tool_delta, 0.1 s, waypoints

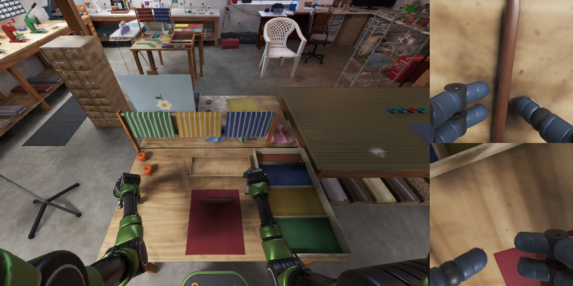R 189 865 444, 0 100 0, -23 0 -97, 22, tips 0 -20 130, 12 19 131, -12 19 131. L -461 923 390, 0 100 0, -100 0 -1, 23, tips 0 20 146, 12 -20 147, -12 -19 147. Base. Head 0 48. Camera 941, 0 74 67, 100 0 0

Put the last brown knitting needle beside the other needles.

R501500500500500500501t500500500i500499500m500500500 L500500500500500501493t500495500i500506500m500506500 B500500500 E499500
